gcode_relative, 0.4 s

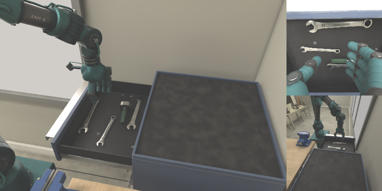R 379 -227 144, -1 -3 -100, 100 1 -1, 56, tips 0 -38 145, 35 35 147, 12 36 146, -12 35 147, -35 35 147. Camera -331 -555 746, 77 15 -63, 20 -98 1

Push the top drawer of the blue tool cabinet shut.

G91 G1 X-0.4 Y95.3 Z3.4 A0.8 B-0.4 C0.0 S55.4
